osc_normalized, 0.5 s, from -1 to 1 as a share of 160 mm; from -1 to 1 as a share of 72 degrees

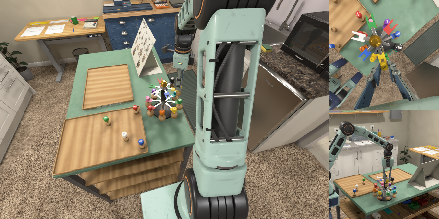R 524 -103 221, 0 0 -100, 88 -47 0, 25. Base. Head -15 50. Camera -6 115 703, 62 -17 -77, -26 -97 0

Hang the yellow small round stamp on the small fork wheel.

[0.032, 0.059, -0.012, 0.000, 0.000, 0.000, 0.70, 0.000, 0.000, 0.000, 0.000, 0.000]
